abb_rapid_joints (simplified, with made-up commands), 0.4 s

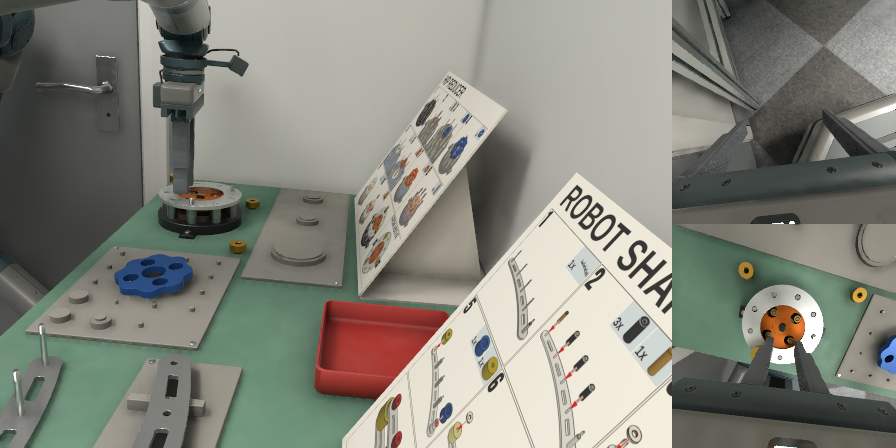R joints 107 4 -102 108 -77 75 -86, 453 92 918, -1 0 -100, 12 -99 0, 35. L joints -26 5 -11 83 0 -30 1, 287 191 298, 44 -10 -89, -20 -98 1, 128. Torso joints 626. Camera 728 -851 1218, -2 94 -35, 100 5 8
T_ROB_R: MoveAbsJ [107.0,3.5,-102.1,108.1,-76.5,74.7,-86.1], v10, fine, tool0;
T_ROB_R: g_MoveTo 34.8;
T_ROB_L: MoveAbsJ [-25.5,5.3,-11.1,82.7,0.2,-29.6,0.7], v10, fine, tool0;
T_ROB_L: g_MoveTo 128.0;
Set_torso [625.6];

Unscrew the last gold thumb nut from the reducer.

T_ROB_R: MoveAbsJ [106.9,-0.3,-101.4,105.8,-76.5,74.7,-84.3], v80, fine, tool0;
T_ROB_R: g_MoveTo 35.6;
T_ROB_L: MoveAbsJ [-25.6,5.3,-11.0,82.8,0.1,-29.5,0.7], v10, fine, tool0;
